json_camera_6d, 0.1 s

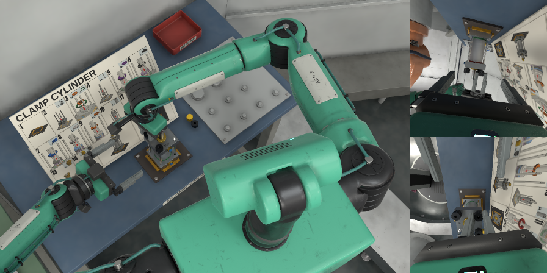R -158 -9 1420, -4 43 90, -76 -60 25, 19. L -217 61 1396, 72 -50 49, -67 -68 29, 110. Base. Camera 1436, 4 -42 -91
{"right": {"position": [-0.158, -0.009, 1.420], "rotation": [-0.648, 0.678, -0.348, -0.761, -0.599, 0.249], "gripper": 0.019}, "left": {"position": [-0.217, 0.061, 1.396], "rotation": [-0.190, 0.537, 0.822, -0.673, -0.681, 0.290], "gripper": 0.110}, "base": [0.000, 0.000, 0.000]}

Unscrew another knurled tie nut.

{"right": {"position": [-0.158, -0.009, 1.419], "rotation": [-0.654, 0.671, -0.349, -0.755, -0.610, 0.242], "gripper": 0.034}, "left": {"position": [-0.218, 0.061, 1.396], "rotation": [-0.190, 0.537, 0.822, -0.673, -0.681, 0.290], "gripper": 0.110}, "base": [0.000, 0.000, 0.000]}
